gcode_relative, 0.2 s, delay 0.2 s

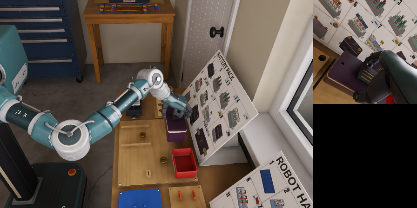R 693 -58 94, -1 0 -100, 100 2 -1, 67, tips 15 7 124, 23 89 125, 6 89 125, -10 42 56, -22 41 51. Camera 563 -749 758, 6 75 -65, 100 -6 2

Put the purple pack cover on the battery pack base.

G91 G1 X-3.4 Y3.7 Z15.7 A0.0 B0.0 C0.0 S52.3
